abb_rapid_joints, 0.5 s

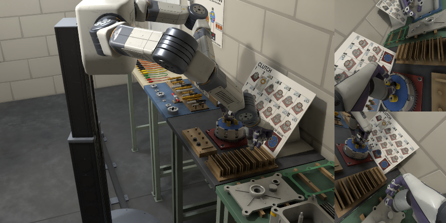R joints 104 51 -145 90 -38 13 130, 567 -296 1021, 0 0 -100, 71 70 0, 10, tips 15 34 124, 23 59 125, 6 59 126, -10 40 66, -21 39 59. L joints 79 20 -117 99 31 -51 82, 518 -5 978, 1 3 -100, -89 45 1, 1, tips 16 -36 124, 16 -58 125, 6 -45 64, -10 -42 57, -22 -42 52. Torso joints 898. Base. Camera 291 -1412 1746, -2 89 -46, 100 1 -2
T_ROB_R: MoveAbsJ [103.5,51.0,-144.9,90.3,-38.5,13.1,129.5], vmax, fine, tool0;
T_ROB_R: g_MoveTo 10.0;
T_ROB_R: Set_thumb [15.3,34.2,124.4];
T_ROB_R: Set_index [23.2,59.2,125.0];
T_ROB_R: Set_middle [6.0,59.3,125.6];
T_ROB_R: Set_ring [-10.1,40.0,66.0];
T_ROB_R: Set_little [-21.4,39.2,59.3];
T_ROB_L: MoveAbsJ [79.1,20.3,-116.7,99.1,31.1,-51.2,81.9], vmax, fine, tool0;
T_ROB_L: g_MoveTo 0.6;
T_ROB_L: Set_thumb [15.6,-36.2,123.8];
T_ROB_L: Set_index [15.8,-58.4,124.7];
T_ROB_L: Set_middle [6.5,-45.0,63.7];
T_ROB_L: Set_ring [-9.8,-41.6,56.7];
T_ROB_L: Set_little [-21.9,-41.5,51.5];
Set_torso [898.3];
Set_base [0.0,0.0,0.0];

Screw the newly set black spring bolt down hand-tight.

T_ROB_R: MoveAbsJ [103.5,51.0,-144.9,90.2,-38.5,13.1,129.5], vmax, fine, tool0;
T_ROB_R: Set_thumb [16.1,34.7,124.4];
T_ROB_R: Set_ring [-10.1,40.0,65.5];
T_ROB_R: Set_little [-20.7,39.3,58.8];
T_ROB_L: MoveAbsJ [79.4,20.4,-116.7,98.7,32.2,-49.7,80.6], vmax, fine, tool0;
T_ROB_L: g_MoveTo 7.3;
T_ROB_L: Set_thumb [15.0,-30.0,124.2];
T_ROB_L: Set_index [14.7,-63.6,125.2];
T_ROB_L: Set_middle [6.5,-44.1,64.7];
T_ROB_L: Set_ring [-9.9,-41.2,56.8];
T_ROB_L: Set_little [-21.3,-40.9,52.1];
